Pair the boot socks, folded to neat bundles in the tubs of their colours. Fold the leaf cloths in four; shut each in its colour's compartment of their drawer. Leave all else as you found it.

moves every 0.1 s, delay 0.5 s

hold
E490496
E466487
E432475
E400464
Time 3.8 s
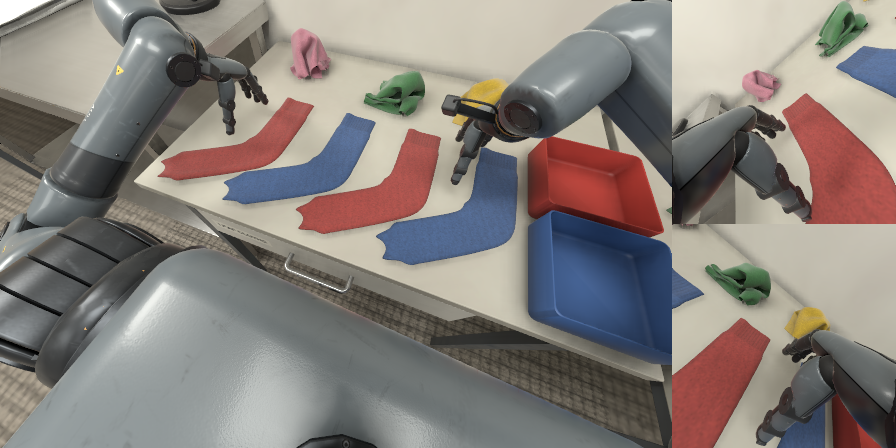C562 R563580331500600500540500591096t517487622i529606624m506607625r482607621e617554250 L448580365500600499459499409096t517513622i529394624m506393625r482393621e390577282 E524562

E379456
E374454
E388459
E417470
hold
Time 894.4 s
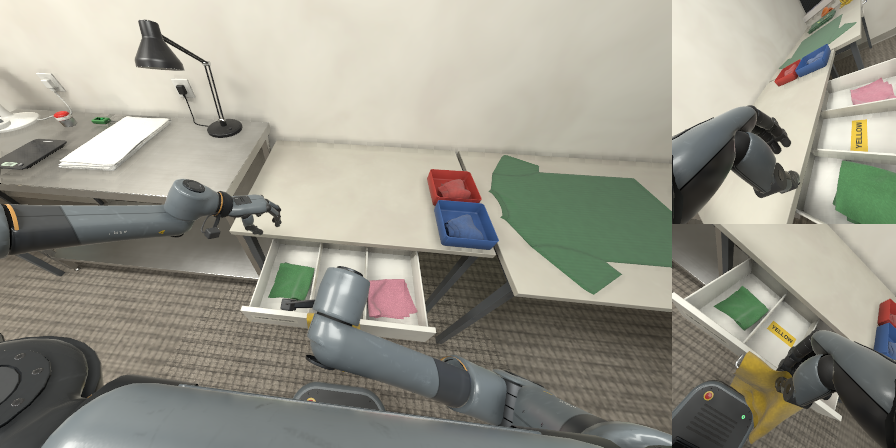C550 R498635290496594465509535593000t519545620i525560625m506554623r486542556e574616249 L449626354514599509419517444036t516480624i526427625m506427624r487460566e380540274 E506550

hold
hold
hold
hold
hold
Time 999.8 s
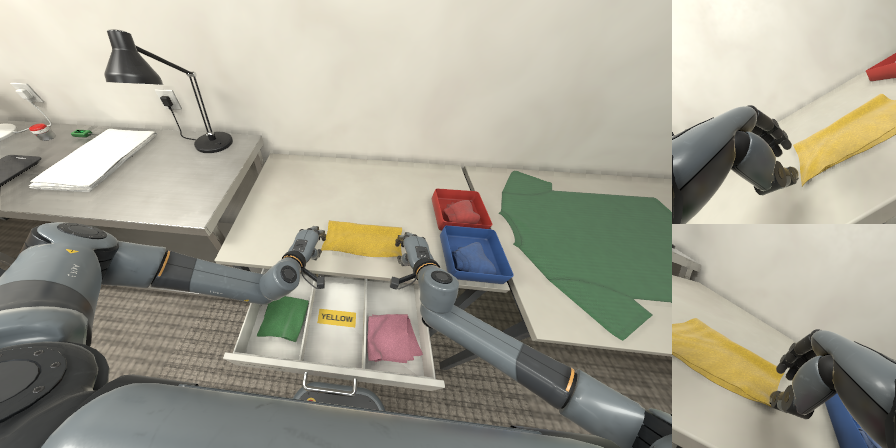C550 R550647346490590543509457590027t517525623i526569625m506569624r487541567e609596236 L485647352525586545486549414027t517475623i525432625m506432625r487460567e398569293 E506550

R496493506487493496500t500497500i500502500m500502500 L486491501492506504500
R496496506490490496500t500498500 L486493500493507505500
R495497506494487495500t500498500i500502500m500502500 L486493500495508505500t500501500i500499500
R494497507496486495500 L486494499496509504500
R493498509496486495500t500498500i500502500m500502500 L486495500496509504500
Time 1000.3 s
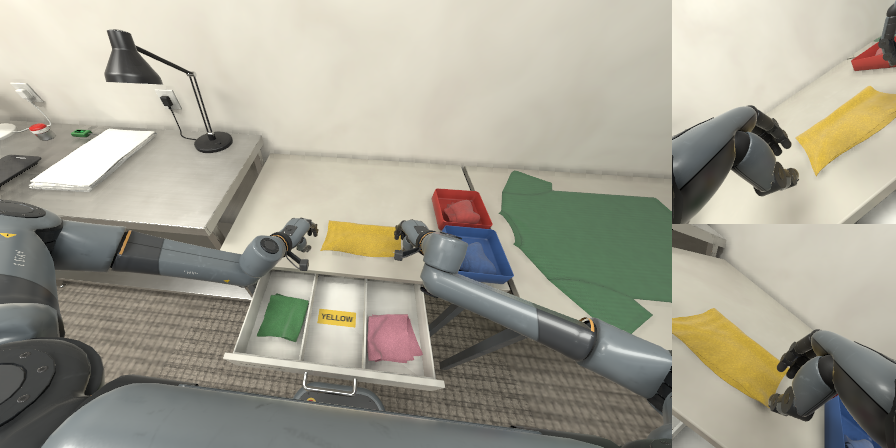C550 R550639347494599516499484599034t517522623i526572625m506572625r487541567e615583251 L478640352523594526474531409030t517476623i526430625m506430625r487460567e391555290 E506550

R492498510496485495500 L486496500496509505500
R492499510496485495500t500498500i500502500m500502500 L487496500496508505500t500501500m500499500
R491499511496486495500t500498500 L487497500496508504500
R491499511496486495500t500498500i500502500m500502500 L487498500496509505500
R490499510496485495500t500498500 L488498500497509505500
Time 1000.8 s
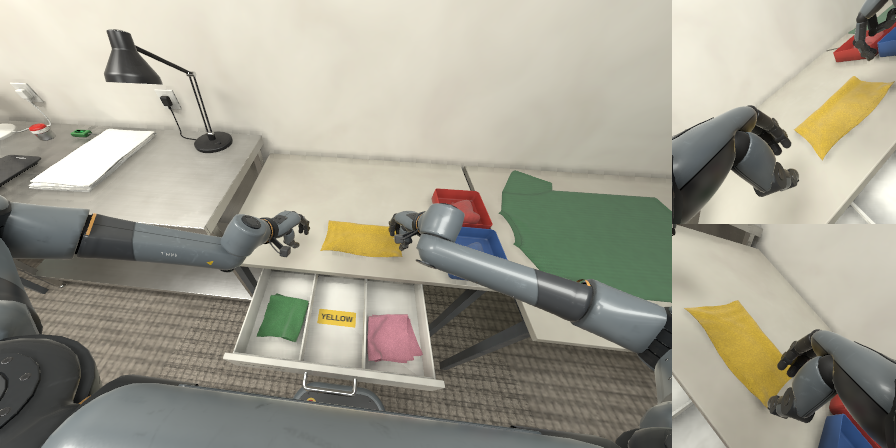C550 R547637350502600499479501598040t517519623i526575625m506575625r487541567e614576262 L471636351517598512460518410032t517477623i526429625m506429625r487460567e387545287 E506550

R491499510497485496500t500497500i500502500m500502500 L488498500497509504500
R491500510498485498500i500502500e490492515 L488500499497509504500
R490501510500485500500i500502500m500502500e492493512 L488501499499509503500
R490503510501484502500t500498500i500502500m500502500 L488501499500509503500
R490504509500484502500i500502500m500502500 L488502498499510503500
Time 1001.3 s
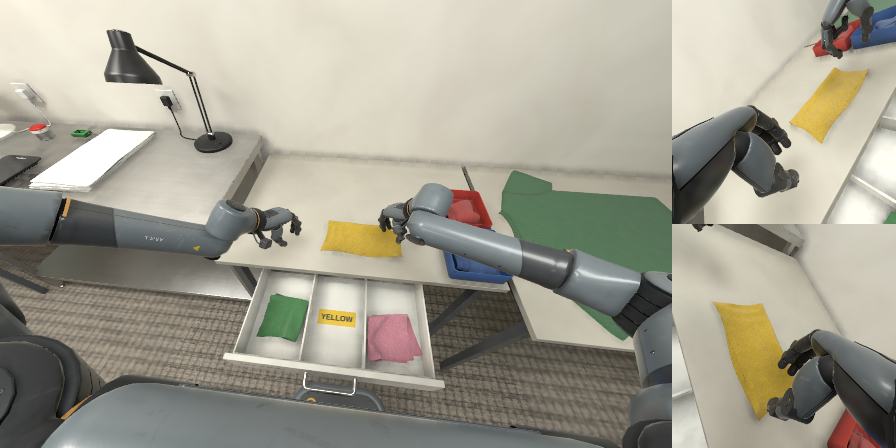C550 R543637356513599493454512588045t516516623i526577625m506578625r487541567e609572272 L463635351510599503445508417033t517478623i526429625m506429625r487460567e388536286 E506550

R490505510500484502500t500498500i500502500m500502500 L489502499499510503500
R489507510500484502500t500498500i500502500m500502500 L490503499500509503500
R489507510501484502500i500502500m500502500 L491503499500509503500
R489507508501485503500t501498500 L491503499499510502500
R490508508500485504500 L492503499499509502500
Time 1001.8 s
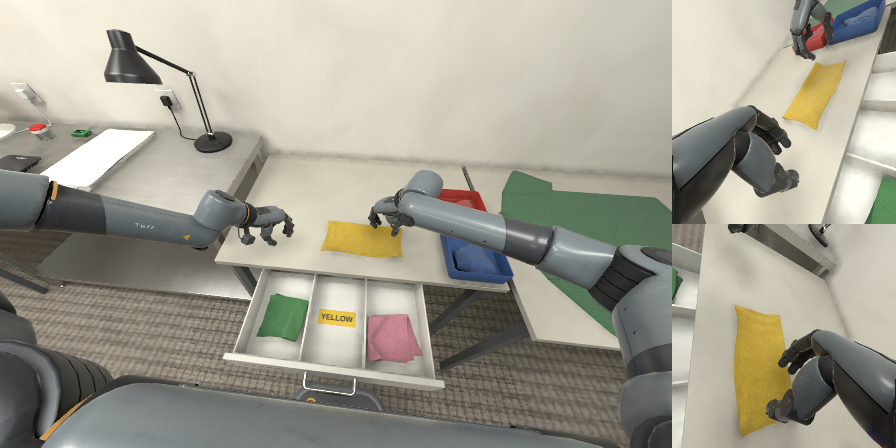C550 R538637361517598495431516570050t516513623i527580625m506580625r487541567e604569280 L456635350503600499431501428033t517478623i526429625m506428625r487460567e389530287 E506550

R490509508499485505500 L493502499500508501500e499504500
R490510508499485506500 L494502499500508500500e497508499
R490512508499485506500 L494503499500508500500e497508499
R491512507499487505500 L495502500500507500500e498505499
R492512505499489505500 L496502500500506500500e499505500
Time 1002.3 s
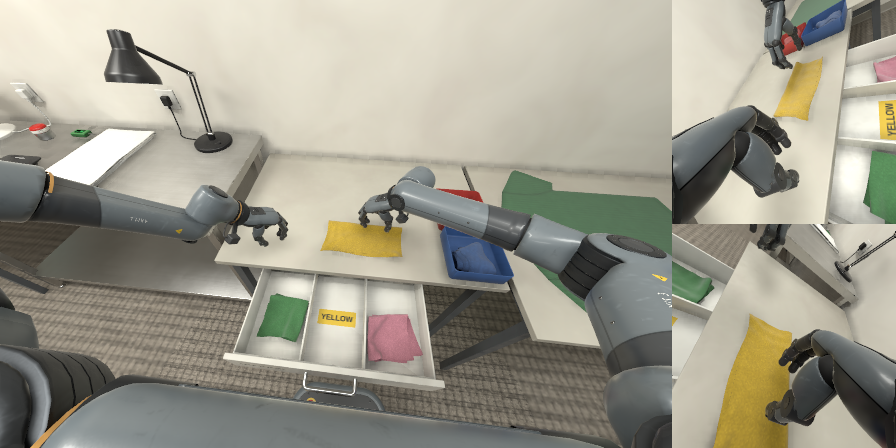C550 R532641367514599500412512547056t516511623i527583625m506583625r487541567e597570286 L451636350498600498419497442033t517478623i526429625m506428625r487460567e391528288 E506550

R494510503499491504500 L498502500500505500500e499505500
R496507502500494503500 L499501500500503500500e499504500
R498504501500497501500
R500501500500499500500
hold
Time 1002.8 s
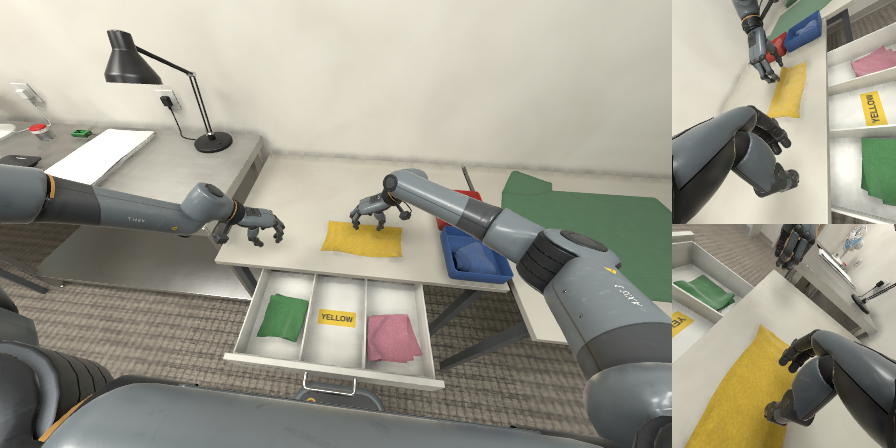C550 R526647371504600501402504521057t517510623i527583625m506583625r487541567e585574291 L448638350497600498411496454033t517478623i526429625m506428625r487460567e390530287 E506550

hold
hold
R500503500
R500507500
R500510499
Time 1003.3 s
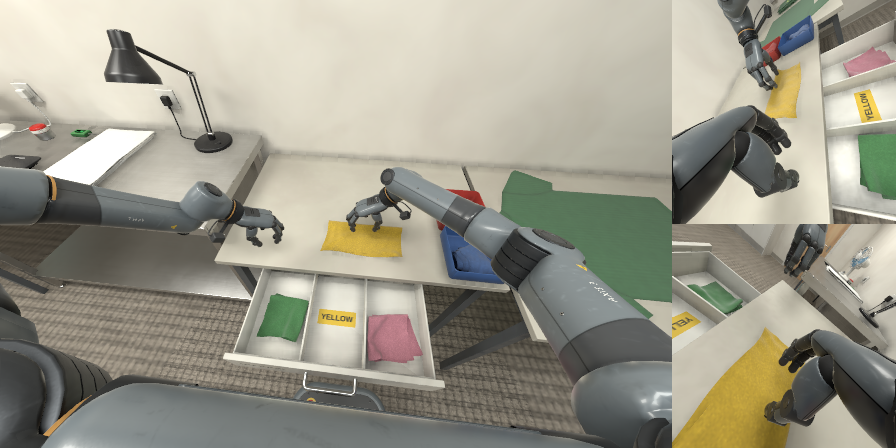C550 R524650372499600500401499511057t517510623i527583625m506583625r487541567e578576294 L447638350497600498409496459033t517478623i526429625m506428625r487460567e389532287 E506550

R500512499
R499514499
R499514500
R499512500
R500510500
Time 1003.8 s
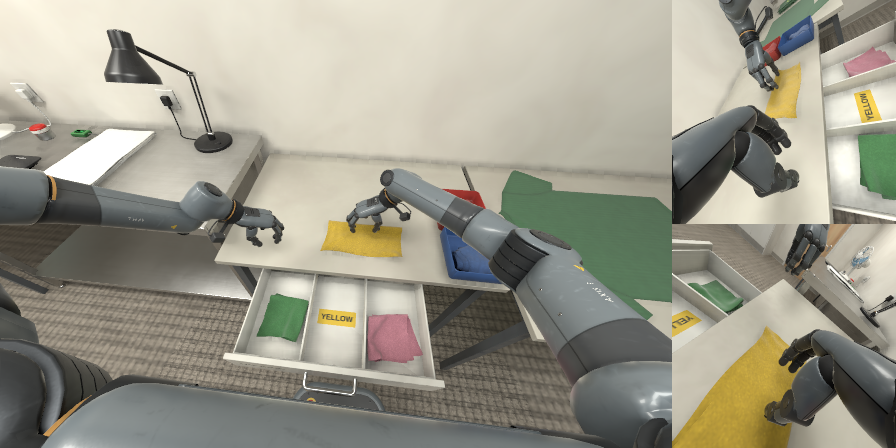C550 R524652372499600500401499511057t517510623i527583625m506583625r487541567e577576294 L447638350497600498409496459033t517478623i526429625m506428625r487460567e389532287 E506550

R500508500
R500506500
R500503500
hold
hold
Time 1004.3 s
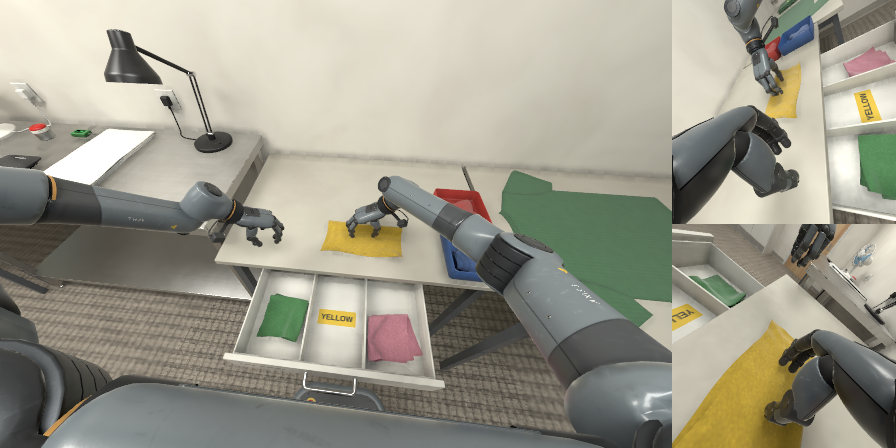C550 R524659372499600500401499511057t517510623i527583625m506583625r487541567e573579294 L447638350497600498409496459033t517478623i526429625m506428625r487460567e389532287 E506550

R500501500500500501500
R500504500
R500507499
R500507500
R500506500
Rt499501500
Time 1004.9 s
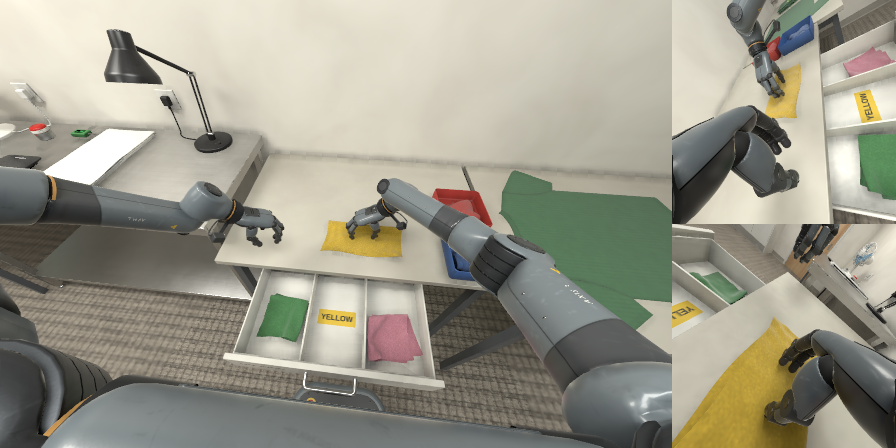C550 R524661372499600500401499511057t517510623i527583625m506583625r487541567e571580294 L447638350497600498409496459033t517478623i526429625m506428625r487460567e389532287 E506550

L500501501
Rm500501500
hold
Ri500501500
Rt499502501
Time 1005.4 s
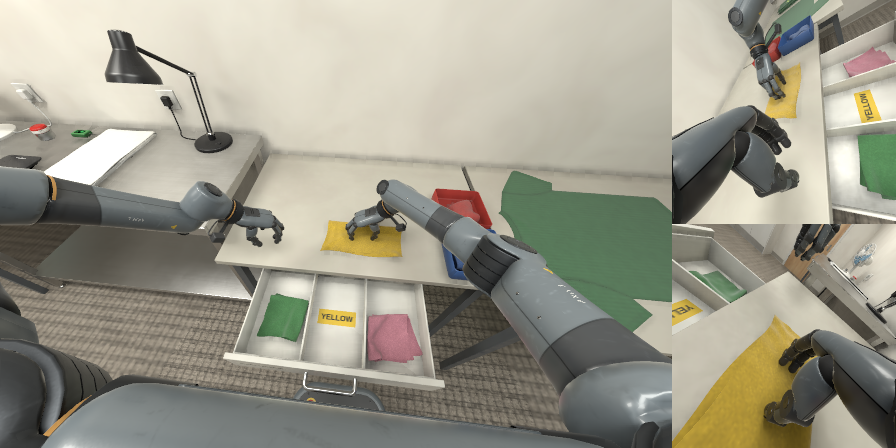C550 R524663372498600500401498511057t517509623i527583625m506583624r487541567e568581295 L447638350497600498409496459033t517478623i526429625m506428625r487460567e389532288 E506550

R501504500m500501501
hold
Rm500501501
R501505499
hold
Rt499500500i500499500m500499500
Rt500505499i500497500m500497499r500500499
Rt500515498i499492499m500492498r500500497
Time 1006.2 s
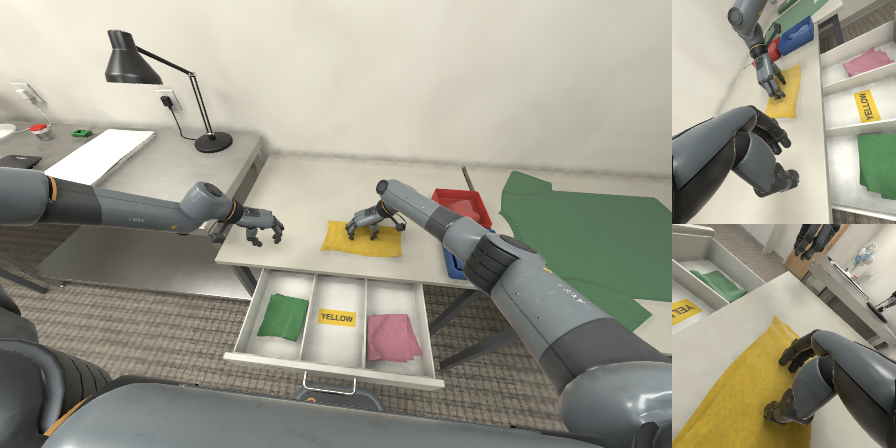C550 R524663372499600500401499511057t517510624i527583625m506583625r487541567e568580295 L447638350497600498409496459033t517478623i526429625m506428625r487460567e389532288 E506550

R501505500500500500500t501526496i499487499m500487498
Rt502531494i499484498m500484497r500500497
R500504499t502519496m500489498r500500497
Rt500504500m500494500r500500497
Rt499495503i500497501r500500497
Rt499492503i500499501m500499502r500500497
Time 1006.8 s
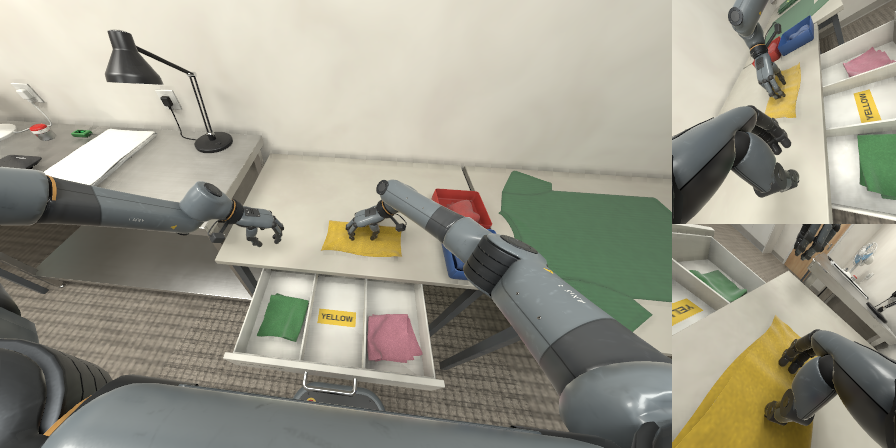C550 R524663372499600500401499512051t517513623i527580624m506580624r487541566e568581295 L447638350497600498409496459033t517478623i526429625m506428625r487460567e389532288 E506550

Ri500499501
Rm500499501r500501498
Rt499495502i500500501m500500501r500501500
Rt499491502i500505501m500506501r500500503
Rt499490502i501506501m500507501r500499506
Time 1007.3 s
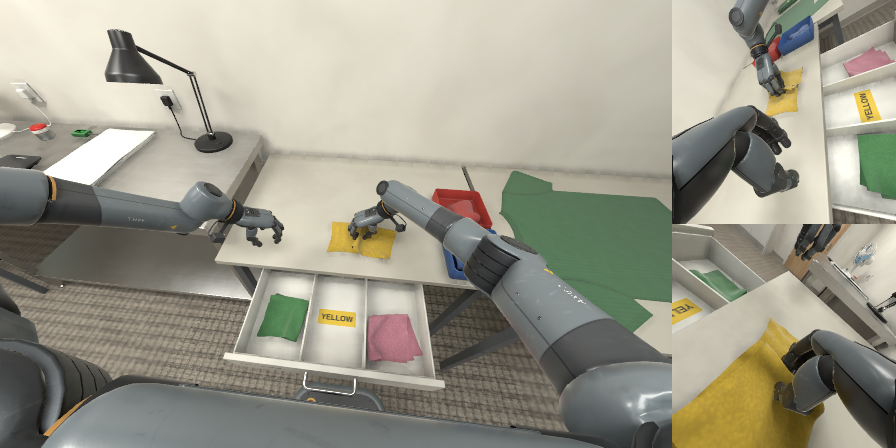C550 R524663372499600500401499511011t518537620i525565623m506564622r487541561e569581294 L447638350497600498409496459033t517478623i526429625m506428625r487460567e389532287 E506550

Rt500486501i501511501m500512501r500499506
Rt500486501i501511501m500510501r500500505
Rt500487500i501510500m500509500r500500503
Rt500490500i501507500m500506500
Rt500492500i500505500m500505500
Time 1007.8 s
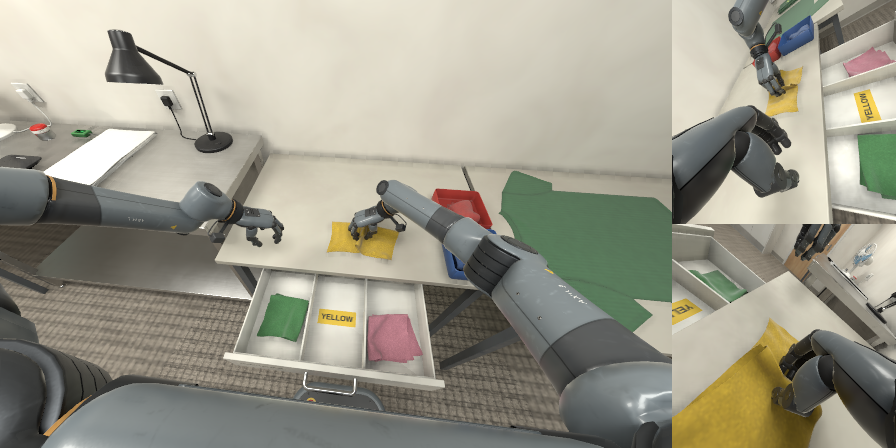C550 R524663372499600501401499511019t517530623i525566624m506566624r487541560e569581294 L447638350497600498409496459033t517478623i526429625m506428625r487460567e389532288 E506550

Rm500503500
Rt500499501
Rt500511500i500496500m500496500r500500499
Rt501523497i499490499m500490499r500500497
Rt503533491i499484497m500485496
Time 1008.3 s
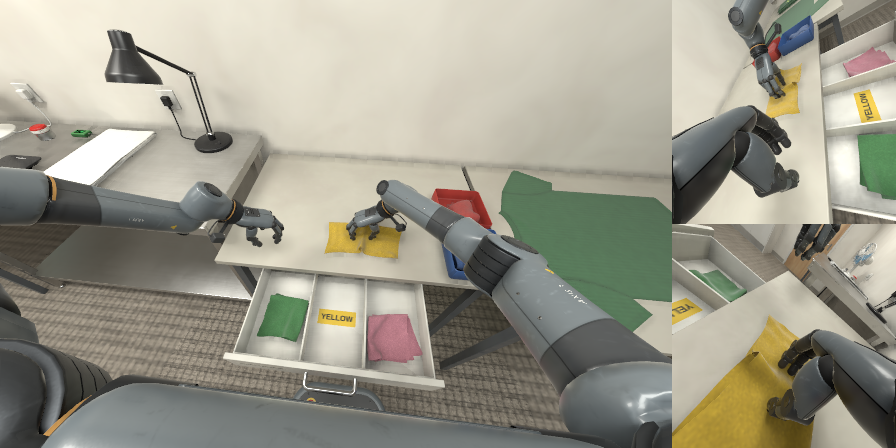C550 R524663372499600501401499512046t517516623i526578625m506578624r487540567e569581294 L447638350497600498409496459033t517478623i526429625m506428625r487460567e389532288 E506550

Rt503526493i499486498m500487497r500500497
Rt501509498i499492499m500493499r500500497
R501504499t499496503i500498501m500499501
Rt499491504i500502501m500502502r500500499
Rt498486504i501506501m500505502r500500503
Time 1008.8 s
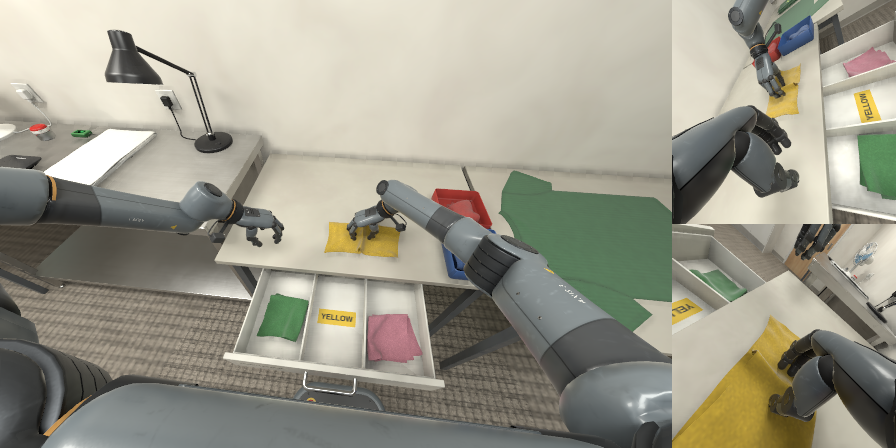C550 R524663372499600501401499512029t517527622i526573624m506573624r487540565e569581294 L447638350497600498409496459033t517478623i526429625m506428625r487460567e389532288 E506550

Rt499483504i501509502m500507502r500500505
Rt499484503i501509502m500507502
Rt499485503i501508502m500506502
Rt499487501m500505501r500500501
Rt499488501i500505501
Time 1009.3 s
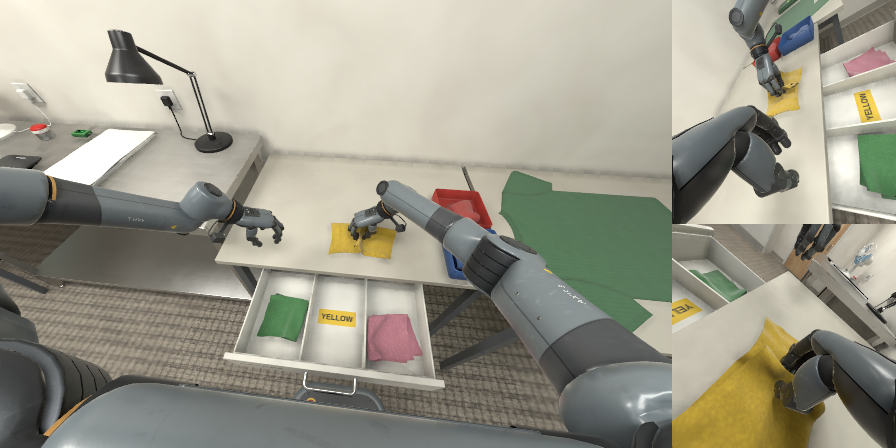C550 R524663372498600501401498512009t518539620i525563623m506565623r487540562e568581294 L447638350497600498409496459033t517478623i526429625m506428625r487460567e389532288 E506550

hold
Rt500493501
hold
Rt501502500i500499500m500499500
Rt501510499i500495499m500496499r500500498
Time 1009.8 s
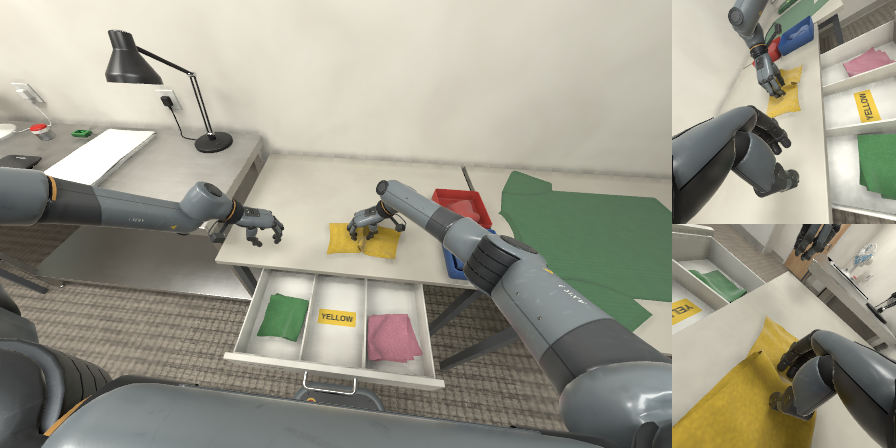C550 R524663372499600501401499511033t517522623i526572625m506573625r487540566e569581295 L447638350497600498409496459033t517478623i526429625m506428625r487460567e390532288 E506550

Rt501517497i499492498m500493498r500500497
Rt502526493i499487497m500489496
R500505499499500500500t503530490i499485496m500487495r500500497
Rt503520493m500490497r500500497
R501503500t501507499i500494500m500495500r500500497
Rt500500501i500497500m500498501r500500497
Rt500497502i500498501m500499501r500500497
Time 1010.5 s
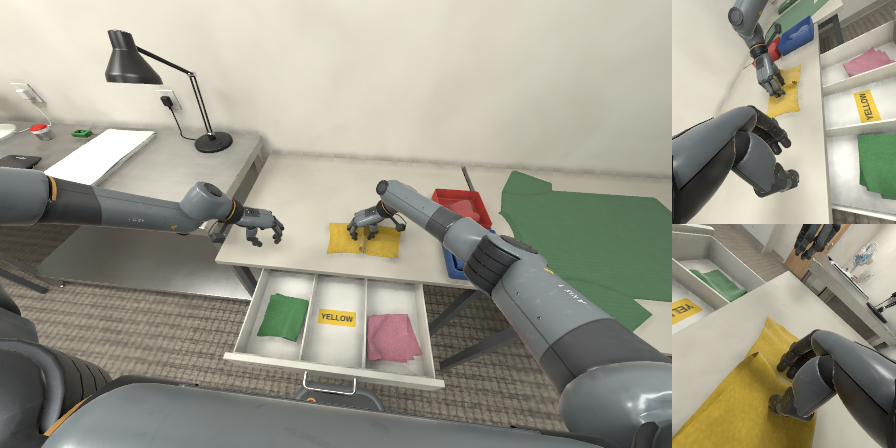C550 R524663372499600501401499511029t517524623i526569624m506570624r487540565e568581295 L447638350497600498409496459033t517478623i526429625m506428625r487460567e389532288 E506550

Rt499496502m500499501
Rt499494503i500500501m500500501r500501498
Rt499494503
Rm500501501r500501500
Rt500494502i500504501m500503501r500500503
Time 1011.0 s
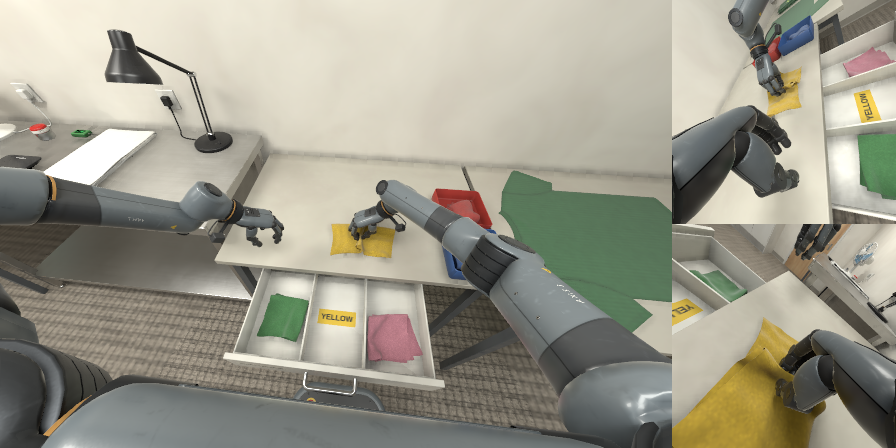C550 R524663372499600500401499511001t518542619i525560623m506561622r487540560e568581295 L447638350497600498409496459033t517478623i526429625m506428625r487460567e389532288 E506550

Rt500491501i501506501m500505501r500499505
Rt499490501i501508501m500505501r500499508
Rt499490501m500505501
Rt499491502i501507501m500504501
Rt500498501i500503501m500501501
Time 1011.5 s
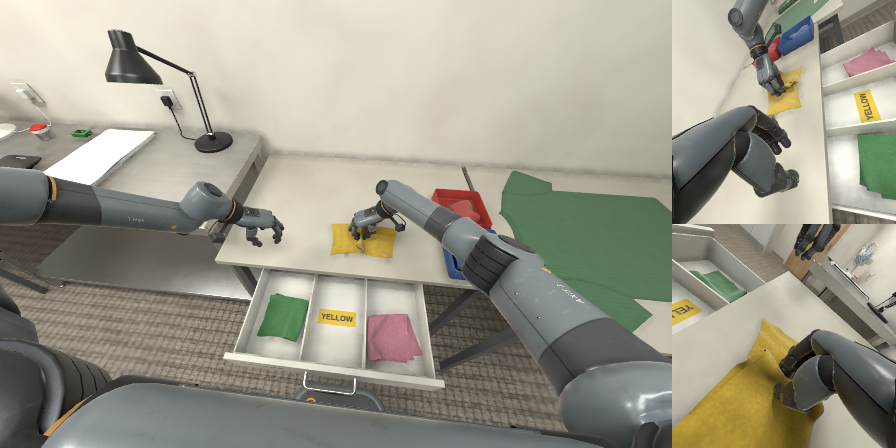C550 R523663372499600500401499511006t517537622i525559623m506561623r487541558e568581295 L447638350497600498409496459033t517478623i526429625m506428625r487460567e389532288 E506550

Rt501506500i500498500m500497500r500500499
Rt501513497i499493499m500493498r500500497
Rt502517495i499492498m500492497
Rt501511497m500495498r500500497
Rt500502500i500499500m500498500r500500497
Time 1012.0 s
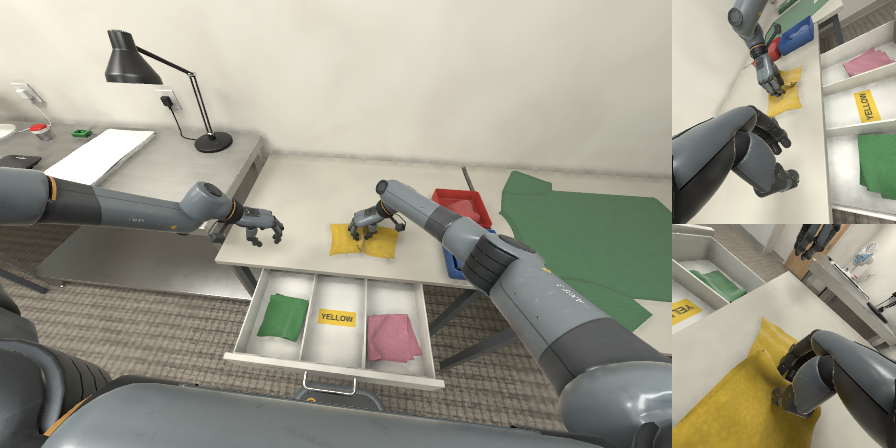C550 R524663372499600500401499511019t517530623i525565624m506566624r487540566e568581295 L447638350497600498409496459033t517478623i526429625m506428625r487460567e389532288 E506550

Rt500497502i500501501m500501501
Rt499495502r500500497
Rm500501501
Rt499495502r500501499
hold
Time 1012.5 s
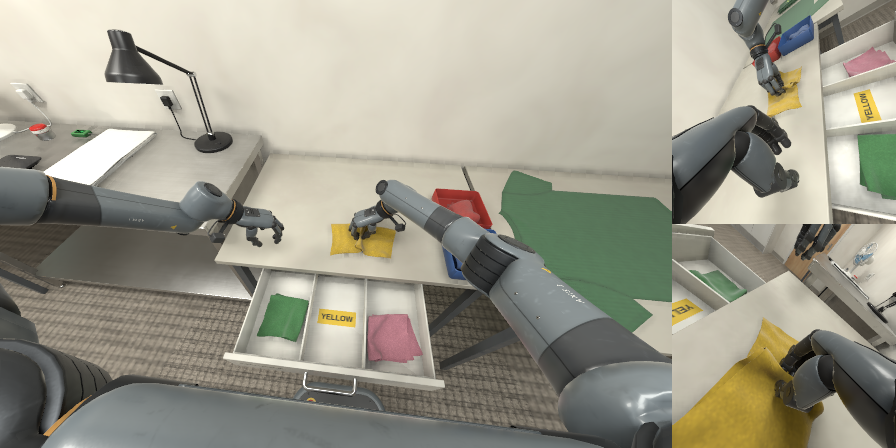C550 R523663372499600500401499511002t518541620i525560623m506560622r487540563e568581294 L447638350497600498409496459033t517478623i526429625m506428625r487460567e389532288 E506550

R502505499t500495501i500502501m500502501r500500503
Rt499493501m500501501r500499507
Rt499492502i500502501r500500506
Rt499493502m500501501r500500504
Rt500493502i500502501
Rt500493502
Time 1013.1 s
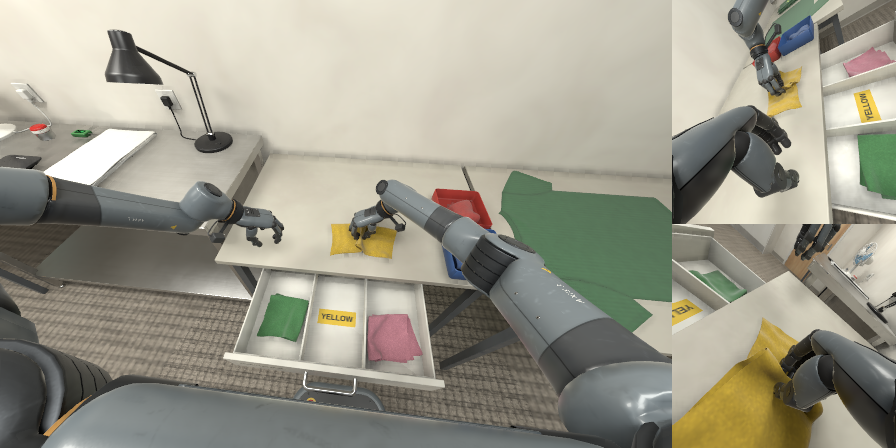C550 R523663372499600500401499511005t517538622i525560623m506560624r487541560e568581295 L447638350497600498409496459033t517478623i526429625m506428625r487460567e389532288 E506550

Rt500493502i500502502
Rt500493502m500502502
Rt500497501i500500501m500500501
Rt500505499i500497499m500497499
R503506499t501512497i500494498m500494498r500500497
Rt502519494i499491497m500492496
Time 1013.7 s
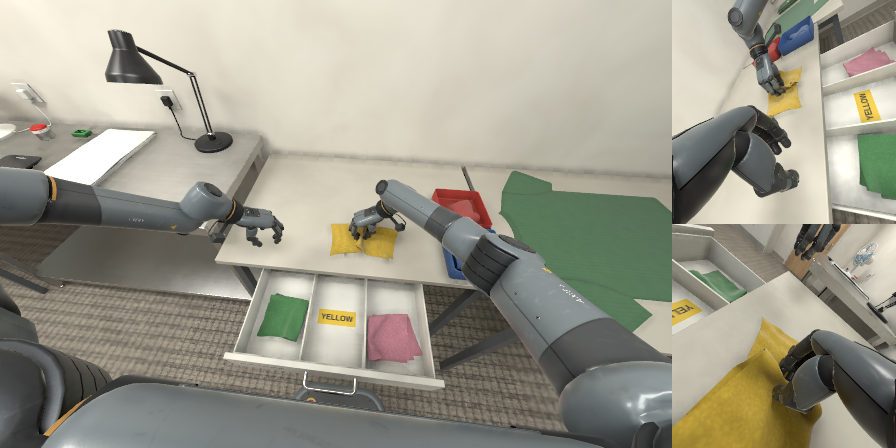C550 R523663372499600500401499511010t517534623i525561624m506561624r487540567e568581295 L447638350497600498409496459033t517478623i526429625m506428625r487460567e389532288 E506550

R501505499t502519493i499491497m500492496r500500497
Rt502515494r500500497
Rt502513495i499493498m500494498r500500497
Rt501512496m500495498r500500497
Rt501511496i500494498r500500497
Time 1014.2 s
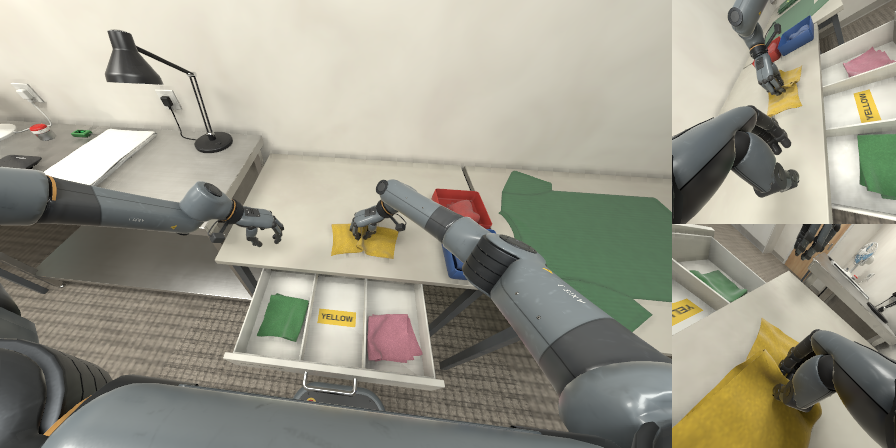C550 R524663372499600500401499511003t517538623i524557624m506558624r487540565e568581295 L447638350497600498409496459033t517478623i526429625m506428625r487460567e389532288 E506550

hold
Rt502515494i499492497m500493497r500501498
Rt502518493i499491496r500501498
Rt504527487i499486494m500488494
Rt504529486i499485493m500487493r500501499
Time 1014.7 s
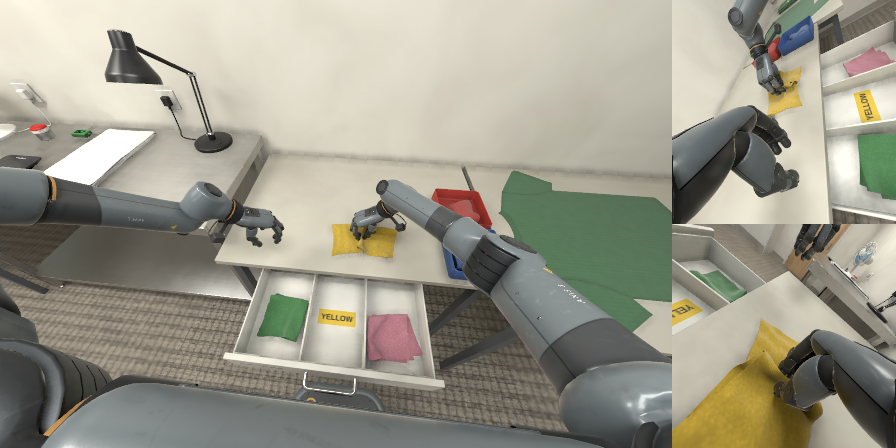C550 R524663372499600500401499511001t517539622i524556624m506556624r487541560e568581295 L447638350497600498409496459033t517478623i526429625m506428625r487460567e389532288 E506550

R501505500
Rr500501499
hold
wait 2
R500498500501500500500
R500494499502500499500
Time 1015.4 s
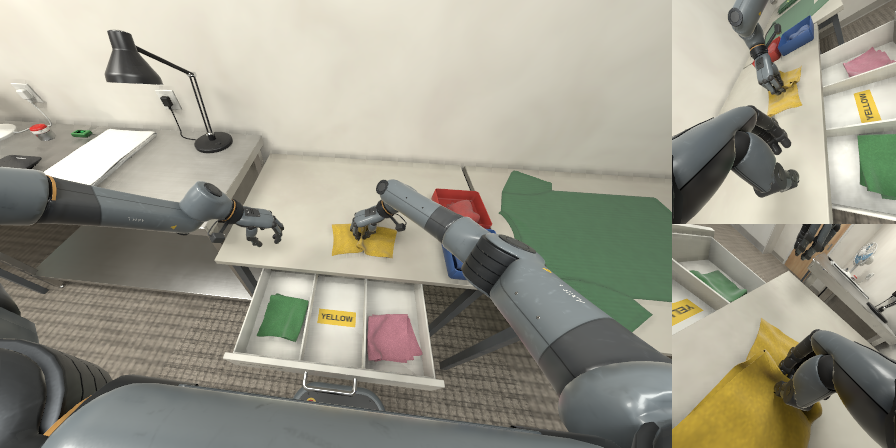C550 R524663372499600500401499511001t517539622i524557624m506556623r487542557e568581295 L447638350497600498409496459033t517478623i526429625m506428625r487460567e389532288 E506550

R500487499503501499500i499483493m500487493
R501480498503501500500
R501477498504500500500
R500478498504500500500
R499478498503500499500t504529486
R500478499503500499500
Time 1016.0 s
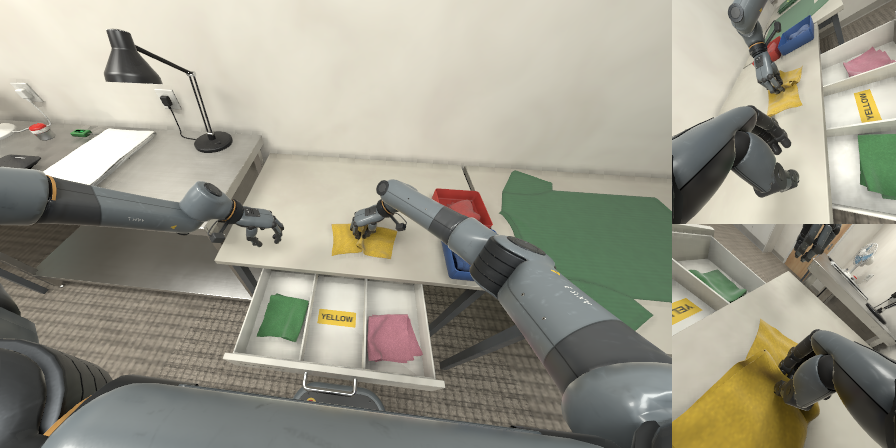C550 R524661372500600502401500512000t517540622i524557624m506556623r486543556e571581293 L447638349497600498409496459033t517478623i526429625m506428625r487460567e389532287 E506550

R500478499504500500500e516489498
R500478499504500500500m500487493
R499477499503500500500
R499478498503500500500
R500478499503500499500
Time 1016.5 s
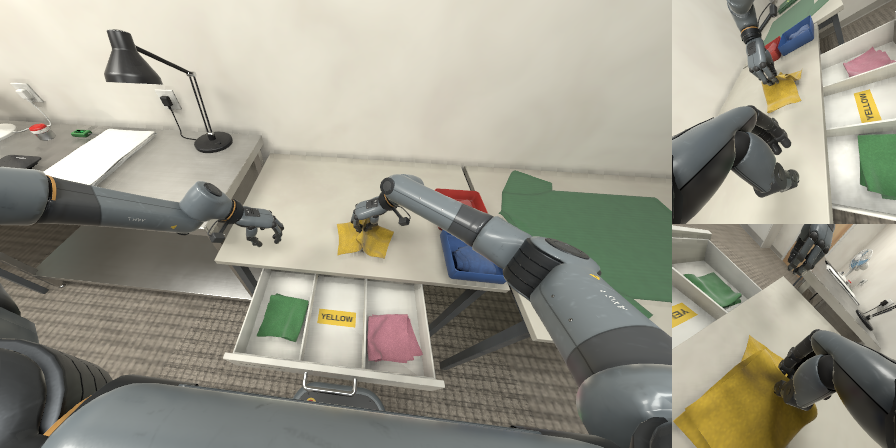C550 R524649371501600509401500512000t517540622i524558624m506556623r486543556e583578290 L447638350497600498409496459033t517478623i526429625m506428625r487460567e389532287 E506550

R500479498503500499500
R499480498503499499500
R500482498503500500500
R500486499502500500500
R501491499501500500500
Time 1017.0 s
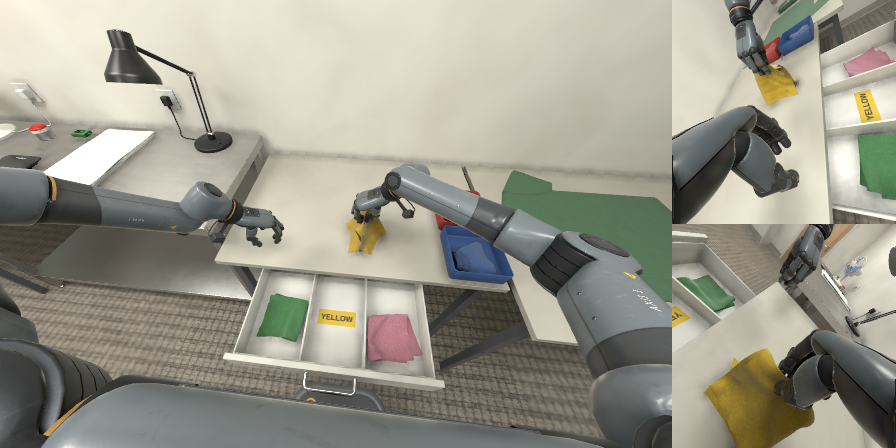C550 R524637371501599516401499512000t517540622i524558624m506556623r486543556e591573289 L447638350497600498409496459033t517478623i526429625m506428625r487460567e389532287 E506550

R499495499
hold
R500500500
hold
hold
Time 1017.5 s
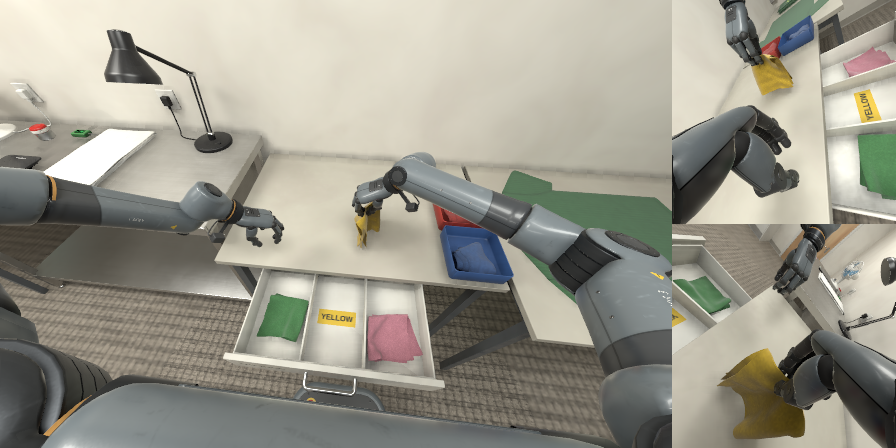C550 R524628370502598520401500512000t517540622i524558624m506556623r486543556e595569288 L447638350497600498409496459033t517478623i526429625m506428625r487460567e389532287 E506550

hold
hold
hold
hold
hold
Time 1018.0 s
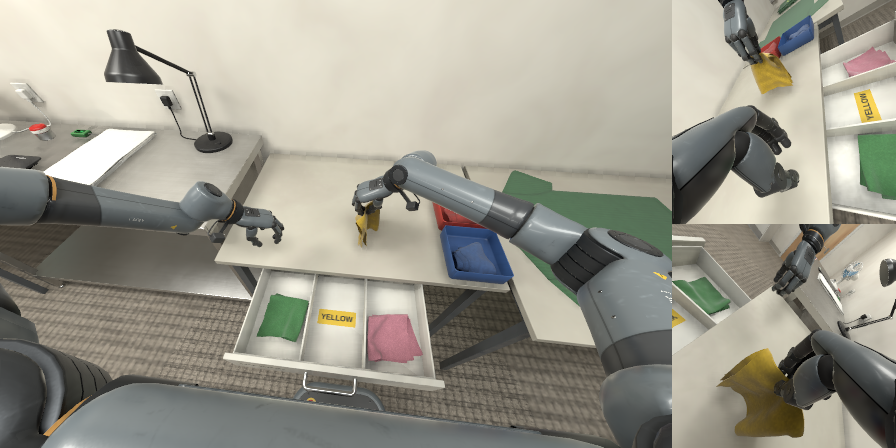C550 R523627370502598520401500512000t517540622i524558624m506556623r486543556e596569287 L447638350497600498409496459033t517478623i526429625m506428625r487460567e389532287 E506550

hold
hold
hold
R497497493501504500500
R494495485501508500500
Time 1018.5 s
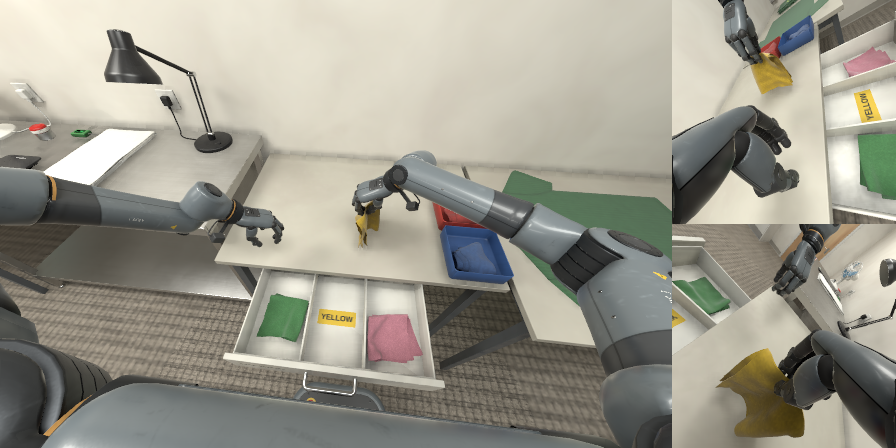C550 R523627370502598520401500512000t517540622i524558624m506556623r486543556e595569287 L447638350497600498409496459033t517478623i526429625m506428625r487460567e389532287 E506550

R492493478500512500500
R489492473500515500500
R488493471500516500500
R488493471500516500500
R488496471500517500500
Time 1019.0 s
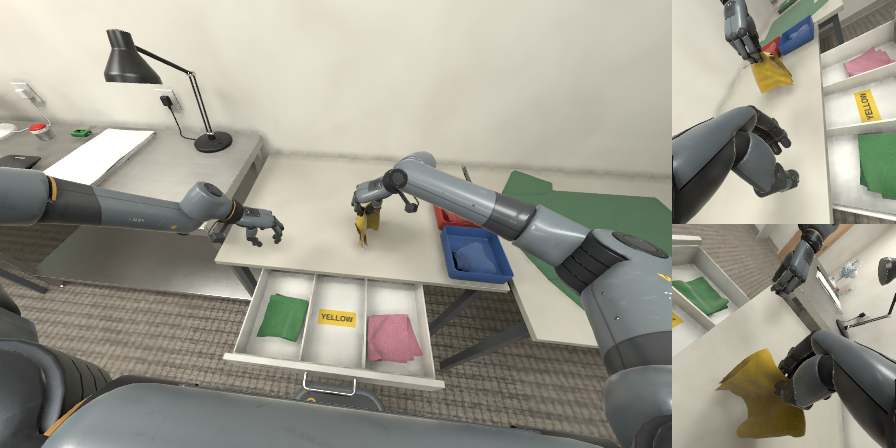C550 R523627368503598521401500516000t517540622i524558624m506556623r486543556e597569286 L447638349497600498409496459033t517478623i526429625m506428625r487460567e389532287 E506550

R489498472500517500500
R490499472499517499500
R489500473498516498500e496512497
R488502474498516498500e493512500
R489503474498516498500
